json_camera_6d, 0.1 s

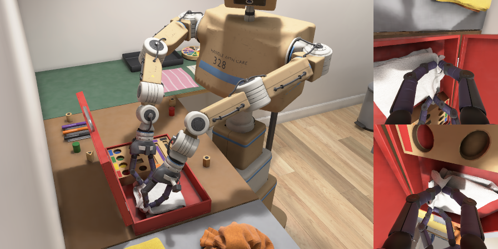R -161 197 1237, -12 99 11, 87 5 50, 0, tips 0 3 144, 0 20 145. L -116 254 1149, -48 83 28, -78 -25 -58, 1, tips 0 13 146, 0 -4 145. Base. Camera 905, 1 -83 -55
{"right": {"position": [-0.161, 0.197, 1.237], "rotation": [-0.483, -0.154, 0.862, 0.867, 0.053, 0.496], "gripper": 0.000, "thumb": [0.000, 0.003, 0.144], "index": [0.000, 0.020, 0.145]}, "left": {"position": [-0.116, 0.254, 1.149], "rotation": [0.408, 0.494, -0.768, -0.778, -0.252, -0.575], "gripper": 0.001, "thumb": [0.000, 0.013, 0.146], "index": [0.000, -0.004, 0.145]}, "base": [0.000, 0.000, 0.000]}

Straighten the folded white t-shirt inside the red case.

{"right": {"position": [-0.165, 0.212, 1.244], "rotation": [-0.483, -0.153, 0.862, 0.867, 0.056, 0.496], "gripper": 0.000, "thumb": [0.000, 0.012, 0.138], "index": [0.000, 0.006, 0.141]}, "left": {"position": [-0.121, 0.268, 1.156], "rotation": [0.409, 0.496, -0.766, -0.764, -0.273, -0.585], "gripper": 0.000, "thumb": [0.000, 0.001, 0.141], "index": [0.000, 0.010, 0.138]}, "base": [0.000, 0.000, 0.000]}
